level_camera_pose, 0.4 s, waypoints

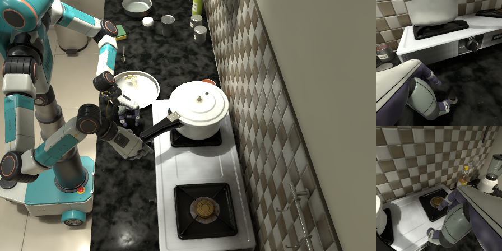R -92 1069 758, 38 82 43, 72 4 -69, 26, tips 15 16 122, 15 79 123, 6 36 86, -9 32 78, -18 33 70. L -185 1378 1095, 4 87 -50, -100 0 -9, 18, tips 15 -22 122, 16 -73 123, 6 -36 86, -9 -32 79, -18 -32 71. Camera 1451, 4 78 62, 100 -5 0
R477767440538582543572504431026t500500500i500500500m500500500r500500500l500500500 L454844524504587450400500491018t500500500i500500500m500500500r500500500l500500500

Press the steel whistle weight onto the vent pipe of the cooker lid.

Rl500500501 L454847522505587450400500491018l501500500
